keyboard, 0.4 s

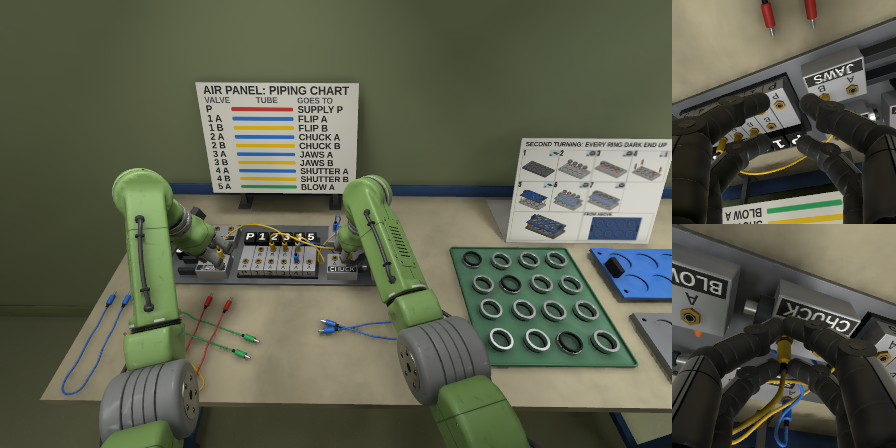R 44 658 528, -7 97 22, -94 1 -34, 0, tips 18 -5 147, 18 6 148, -18 9 146, -18 -10 146. L -277 582 470, 13 95 28, -91 0 42, 21, tips 18 19 147, 18 -18 147, -18 -19 147, -18 18 147. Base. Head 0 46. Camera 742, 0 72 70, 100 0 0

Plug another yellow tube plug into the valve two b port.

R> f9 s1
